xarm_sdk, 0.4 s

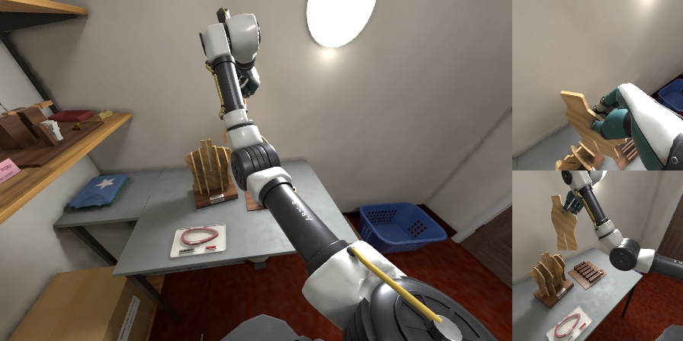R 682 -354 550, 59 25 -76, 27 -96 -11, 1, tips 15 40 125, 22 56 126, 4 55 125, -13 54 121, -27 53 109. Base. Head -33 36. Camera 81 -52 696, 66 -44 -61, -54 -84 1
arm.set_servo_cartesian([681.9, -353.6, 550.4, -172.2, -39.5, 10.8])
arm.set_gripper_position(8)
arm.move_thumb(15.3, 39.7, 124.9)
arm.move_index(22.0, 55.6, 126.2)
arm.move_middle(3.8, 55.5, 124.8)
arm.move_ring(-12.6, 54.2, 121.4)
arm.move_little(-27.3, 52.6, 109.1)
base.move(0.0, 0.0, 0.0)
head.move(-33.0, 36.0)

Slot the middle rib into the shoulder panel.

arm.set_servo_cartesian([700.6, -299.3, 583.5, -178.1, -41.9, 2.8])
arm.set_gripper_position(5)
arm.move_thumb(16.7, 58.8, 117.9)
arm.move_index(20.1, 44.8, 121.8)
arm.move_middle(4.1, 52.8, 123.7)
arm.move_ring(-12.8, 53.2, 121.1)
arm.move_little(-27.3, 52.3, 108.9)
base.move(0.1, 0.1, 0.0)
